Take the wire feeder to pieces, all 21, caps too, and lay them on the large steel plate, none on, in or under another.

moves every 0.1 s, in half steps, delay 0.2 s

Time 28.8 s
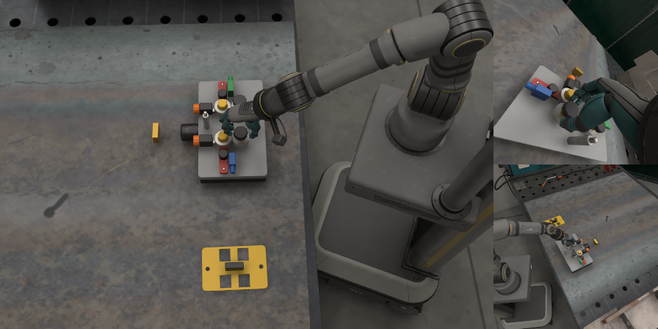C565 R501778402501600499406501535037t513514605i520564605m505564606e595695406

R500500500500632500500
R502502499500632500500
R500504500499632498500
R501504502499632498500
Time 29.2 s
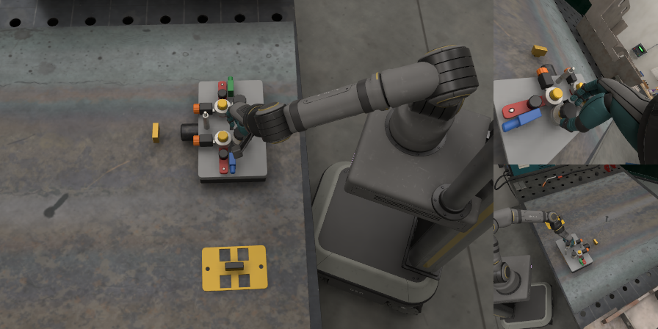C565 R501777402500600500460500592037t513514605i520564605m505564606e587703386

R501504502499630498500
R501502502499622498500
R501502502496584497500
R501502502496542497500
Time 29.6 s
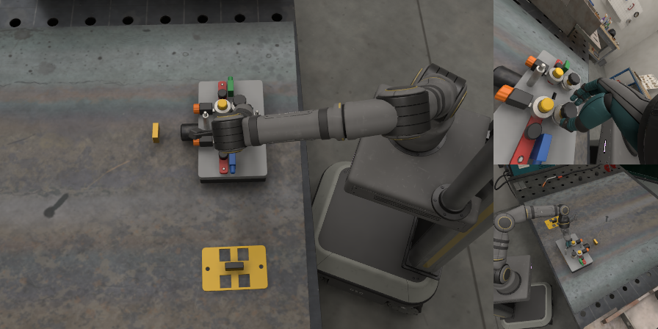C565 R501777402499600501541500591037t513514605i520564605m505564606e571718378

hold
hold
hold
R499500503498496501500t499504500i500497500m500496500
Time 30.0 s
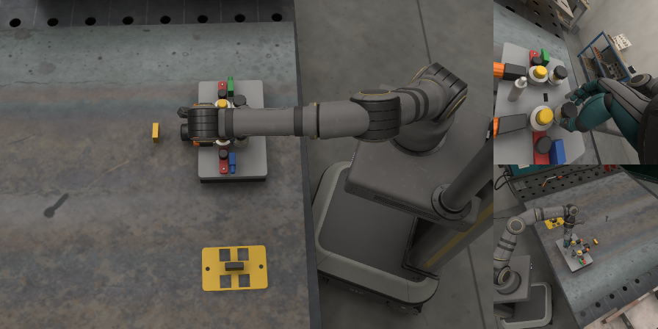C565 R501778402500600501572499570037t513514605i520564605m505564606e562724381

R499500503500492500500t499506500i500495500m500494500
R501498502500490500500i500495500
R501498502500486500500t500505500i500495500m500494500
R501498502500474500500t500500499i500495500m500494500e520490486
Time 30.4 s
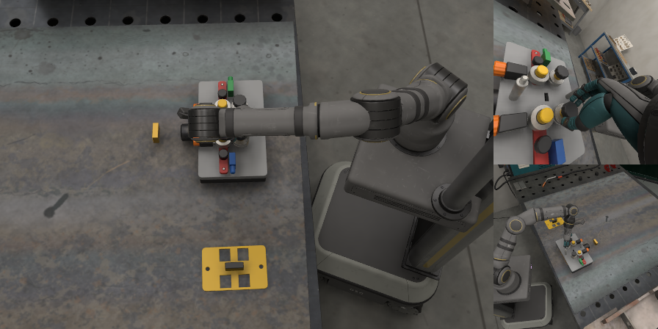C565 R501778402500600500570500572029t513518605i520561605m505560606e562724381

R501500502500456500500i500495500m500499500
R501498502500424500500t500507498i500498499m500497498
R499498503498394501500t501516497i499495498m500494497
R499498503500374500500t502524494i499491497m499490496
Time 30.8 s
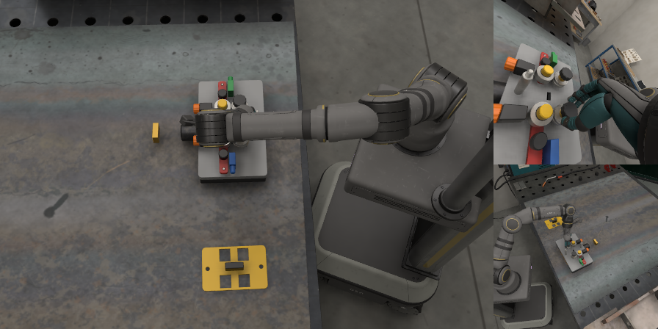C565 R501778402500600500554500584027t513517604i520557606m505557606e566722379

R501498502500370500500t502524493i499490497m499489496
R501498502500370500500
R499498503500370500500t501522493m500490496
R499498503500370500500i498490497
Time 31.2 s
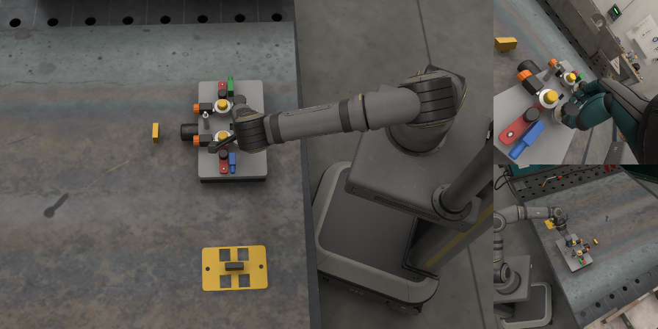C565 R501778402500600500480500598024t514520604i520557605m504556605e581709380

R501500502498372501500t500522493
R501500502498388501500
R501500502498404501500
R501500502500418500500
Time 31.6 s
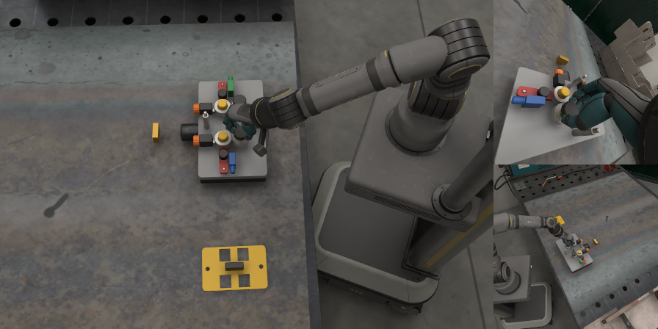C565 R501778402501600500415501553023t514521604i520557605m505556605e593697398

R501500502500426500500
R500500504498432501500
R500500504498436501500t499520494i499488497
R500500504498436501500
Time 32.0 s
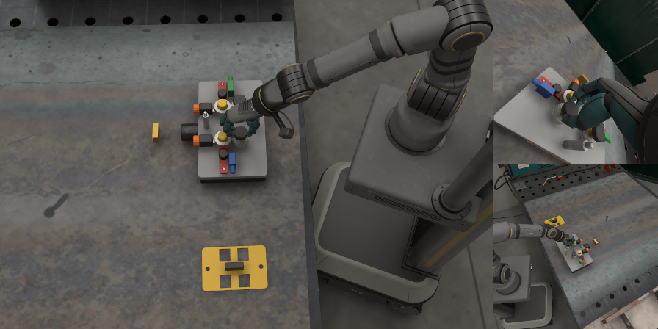C565 R501778402501600501400501503023t514521604i520558605m504557605e596694410

R500500504499428498500
R499500503499414498500
R498500501497400499500
R498500501496386500500
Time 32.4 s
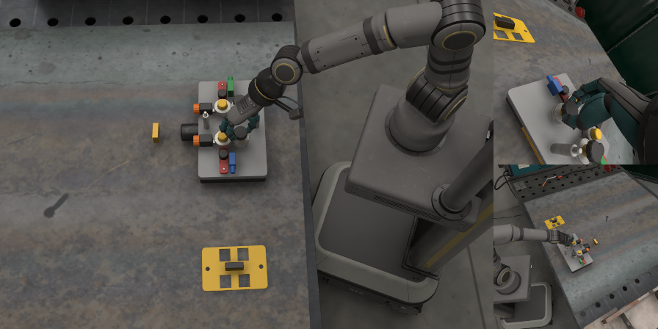C565 R501778402501600501408501461023t514522604i521558605m505557605e594694411

R498498501496376500500
R499500503497370499500
R499500503497370499500
R499500503497370499500e400568495
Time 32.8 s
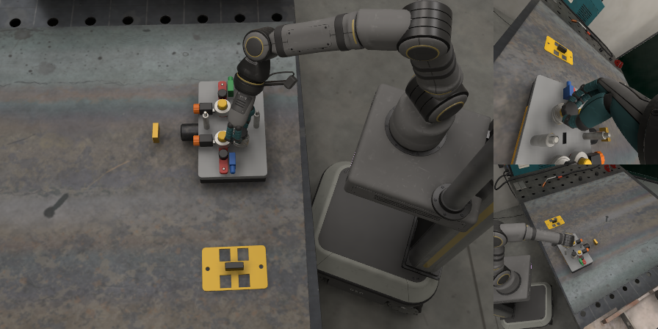C565 R501778402500600501457501410023t513521604i521557605m505557605e581698408

R499500503498370496500
R499500503499368498500
R499500503498380496500
R501500502499420498500
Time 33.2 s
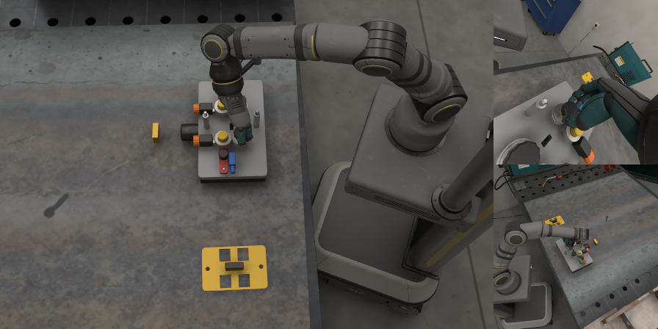C565 R501777402499600501537501407023t513521604i521557605m505557605e564709407

R501500502499462498500
hold
hold
Rt499520494i498490497
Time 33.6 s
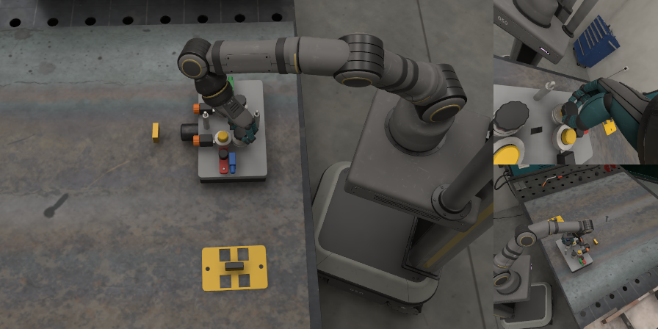C565 R501777402499600500575500433023t513521604i521557605m505557605e556718407

R501500502500504500500t499510498i499495499m500495499
R501498502500510500500t501500500i501500500m500500501
R501498502500528500500t500499500i500501500m500501500
R499500503500550500500t500499500i500502500m500502500
R499500503500582500500t500499500i500502500m500502499e538458500
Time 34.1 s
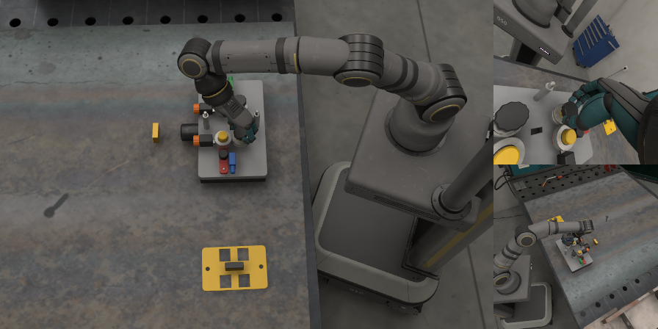C565 R501777402500600500573500432025t512520605i521558605m505558606e556718407

R501500502500608500500t501497500i500503500m500503500
R501498502500626500500t501496500i499505500m500505499
R501496502500630500500i499503500m500504500
R501496502498630501500t500498500i499502500
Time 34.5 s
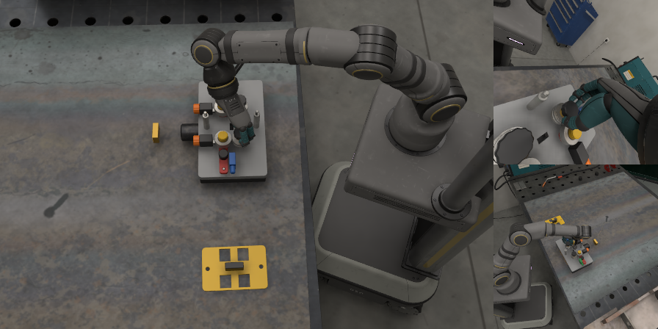C565 R501778402500600501536501407029t512518605i521560605m505560606e562711408

R501498502498630501500m501500500
R502500504500630500500
R502500504500626500500
R501498502501606502500
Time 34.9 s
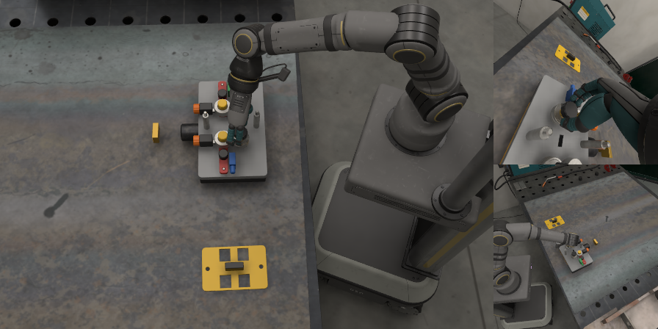C565 R501778402500600500455500411036t513515605i520563605m505564605e579699409

R500498500501584502500
R498498501503570501500
R498498501500566500500
R498498501500564500500
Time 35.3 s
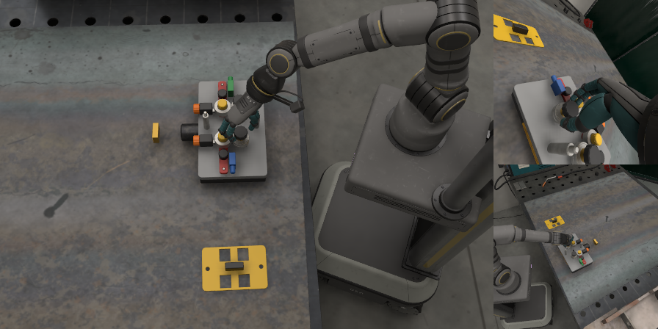C565 R501778402501600500408501461036t513515605i520563605m506564605e593694411

R497498499500562500500
R498500501501562502500
R496500502501566502500e497504470
R497498504501584502500
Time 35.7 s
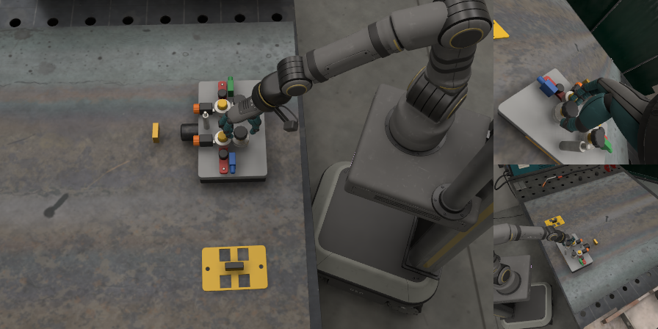C565 R502778402501600500400501500036t513515605i520563605m506564605e596694412

R496496502501606502500
R497496504503624501500e465534386
R499498503503630501500
R500500500502632499500
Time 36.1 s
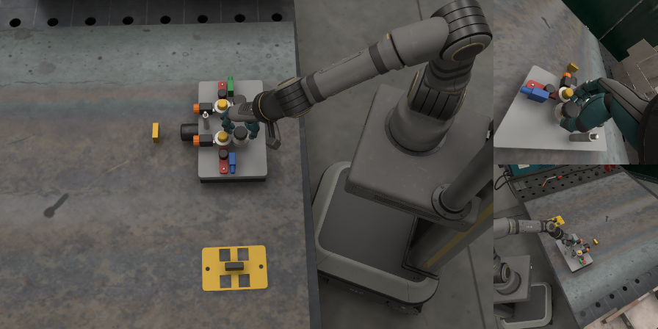C565 R501777402501600499412501548036t513515605i520563605m506564605e595695404

R500502500500632500500
R500504500499632498500
R501504502499632498500
R501504502497630499500
